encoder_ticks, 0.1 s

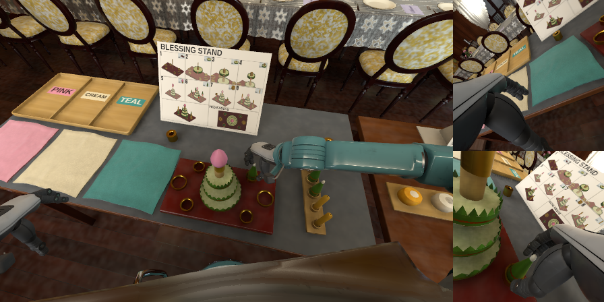R joints 54 52 -83 121 -153 54 -113, 406 -138 79, -7 16 -99, 95 30 -2, 47, tips 15 16 125, 21 78 126, 4 77 125. L joints -32 33 32 142 42 -75 10, 295 379 144, 0 0 -100, -100 0 0, 96, tips 15 12 123, 21 -106 124, 4 -106 125. Torso joints 364. Base. Head -8 55. Camera 121 -10 610, 57 -8 -82, -14 -99 0
2664,2645,1098,3425,307,2662,767,47,15,16,125,21,78,126,4,77,125,1688,2428,2417,3668,2525,1192,2158,96,15,12,123,21,-106,124,4,-106,125,364,0,0,2048,1957,2674

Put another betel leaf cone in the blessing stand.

2707,2667,1116,3475,368,2703,754,47,15,16,125,21,78,126,4,77,125,1688,2428,2417,3668,2525,1192,2158,96,15,12,123,21,-106,124,4,-106,125,365,0,0,2048,1958,2674
